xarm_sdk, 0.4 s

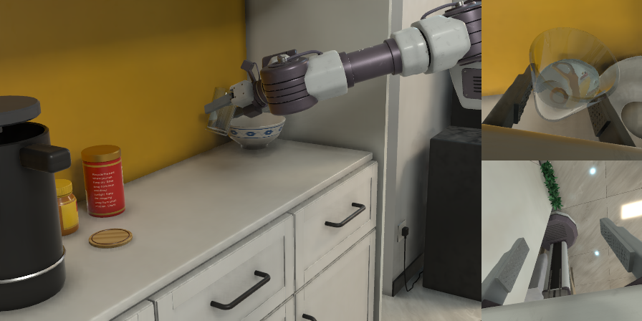R 542 -209 246, 0 0 -100, 0 -100 0, 104. L 696 201 114, 90 9 -42, -11 -89 -43, 63. Camera -302 1515 484, 55 -78 -29, -82 -57 -3
right.set_servo_cartesian([541.8, -208.5, 246.1, 179.9, 0.1, 0.0])
right.set_gripper_position(850)
left.set_servo_cartesian([696.0, 201.2, 113.5, -133.9, -52.9, -46.9])
left.set_gripper_position(518)

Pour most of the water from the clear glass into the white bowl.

right.set_servo_cartesian([541.9, -209.5, 245.9, 180.0, 0.0, 0.0])
left.set_servo_cartesian([694.3, 182.2, 128.5, -116.3, -40.5, -60.0])
left.set_gripper_position(404)
